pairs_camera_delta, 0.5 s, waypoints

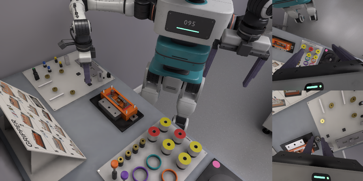R -231 -61 948, -8 70 71, -22 -70 67, 33. L 314 -45 701, -8 70 71, 95 26 -15, 128. Base. Camera 1613, 8 -70 -71

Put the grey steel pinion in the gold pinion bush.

R: position x=+132 y=+57 z=-30 rotation rx=-0.9 ry=+9.4 rz=+8.5 grip=-32 | L: position x=+0 y=+0 z=+0 rotation rx=+0.0 ry=+0.0 rz=+0.0 | base forward=+0 left=+0 turn_left=+0.0
